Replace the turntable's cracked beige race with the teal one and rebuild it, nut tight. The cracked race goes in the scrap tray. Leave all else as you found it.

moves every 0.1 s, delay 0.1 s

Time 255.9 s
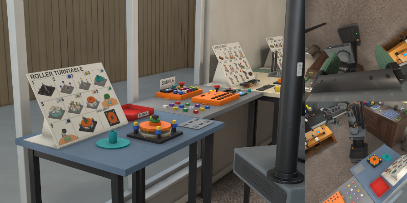C512 R648511620500600501597500523094e618483544

B511500501
B522500501
B533500501
R499501502 B543500501
B551500501
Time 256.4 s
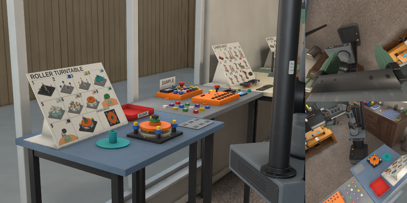C512 R644510633500600501597500523094e615483557

B558500500
B563500500
B567500500
B569500500
B570500500
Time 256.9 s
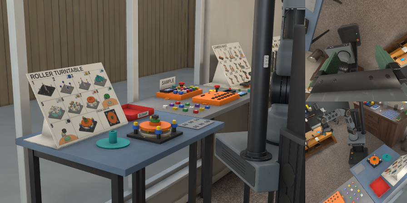C512 R637511666500600501597500523094e608483589

B569500500
B566500501
B561500501
B554500501
B547500500
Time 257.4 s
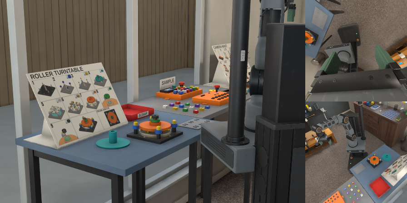C512 R629511698500600500597500523094e600483622

B538500500
B528500500
B517500500
B507500501
B501500507
